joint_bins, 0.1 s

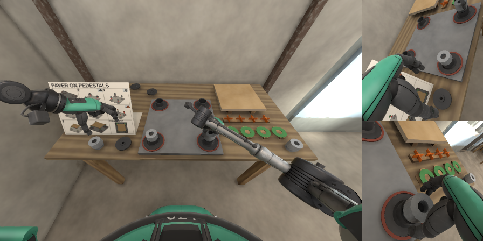R joints 39 27 -56 103 8 -111 102, 467 -149 83, 0 0 -100, 56 -83 0, 76, tips 15 1 124, 24 92 126, 6 92 125, -10 40 65, -22 39 58. L joints 94 94 -95 123 100 -50 -21, 401 298 232, 0 0 -100, -71 70 0, 84, tips 15 2 124, 23 -96 126, 6 -96 125, -10 -40 66, -21 -39 59. Torso joints 311. Base. Head 0 45. Camera 108 0 586, 66 0 -75, 0 -100 0

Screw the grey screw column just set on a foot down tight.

128 134 126 134 130 138 117 203 128 128 128 128 128 128 128 128 128 128 128 128 128 128 128 128 128 128 128 128 128 128 223 128 128 128 128 128 128 128 128 128 128 128 128 128 128 128 128 128 128 128 128 128
